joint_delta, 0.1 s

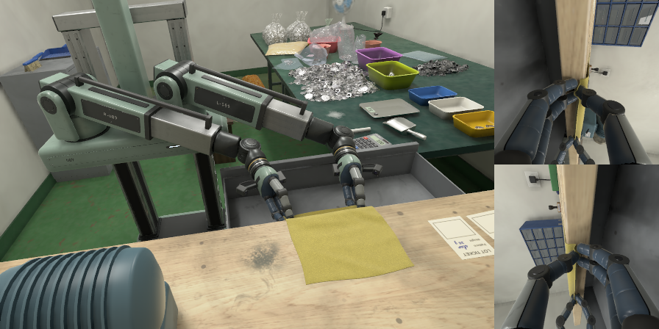R joints -66 75 171 -89 -51 -79, 515 412 889, 95 24 -18, -17 -5 -98, 0, tips 0 -4 145, 12 9 146, -12 8 146. L joints 63 73 108 85 -71 76, 517 579 891, 97 -18 -17, 17 -3 99, 0, tips 0 6 147, 12 -7 148, -12 -5 149. Torso joints 576. Camera 1004 300 1369, -83 5 -55, 12 99 -9

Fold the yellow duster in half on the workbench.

R505542491590510409500t500506497i500496499m500496499 L495547489439509567500t500492496i500506498m500507497
